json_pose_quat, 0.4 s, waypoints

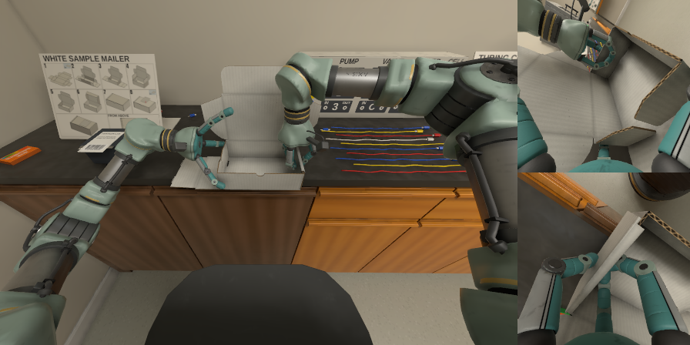R 506 -110 39, 2 -12 -99, -2 99 -12, 3, tips 0 -16 144, 5 4 140, -5 4 139. L 510 75 93, 1 -98 -17, -85 8 -51, 142, tips 0 108 128, 95 -55 129, -98 -56 127. Base. Head 0 43. Camera 108 1 379, 73 0 -69, 0 -100 0
{"right": {"position": [0.506, -0.110, 0.039], "rotation": [0.008, -0.012, 0.998, -0.061], "gripper": 0.003, "thumb": [0.000, -0.016, 0.144], "index": [0.005, 0.004, 0.140], "middle": [-0.005, 0.004, 0.139]}, "left": {"position": [0.510, 0.075, 0.093], "rotation": [0.311, 0.379, -0.666, 0.562], "gripper": 0.142, "thumb": [0.000, 0.108, 0.128], "index": [0.095, -0.055, 0.129], "middle": [-0.098, -0.056, 0.127]}, "base": [0.000, 0.000, 0.000], "head": [0.000, 0.751]}

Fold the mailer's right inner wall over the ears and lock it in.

{"right": {"position": [0.502, -0.110, 0.041], "rotation": [0.008, -0.012, 1.000, -0.022], "gripper": 0.015, "thumb": [0.000, 0.009, 0.128], "index": [-0.017, -0.010, 0.121], "middle": [0.016, -0.009, 0.122]}, "left": {"position": [0.511, 0.076, 0.092], "rotation": [0.311, 0.380, -0.666, 0.562], "thumb": [0.000, 0.109, 0.127], "index": [0.096, -0.055, 0.128], "middle": [-0.096, -0.056, 0.128]}}
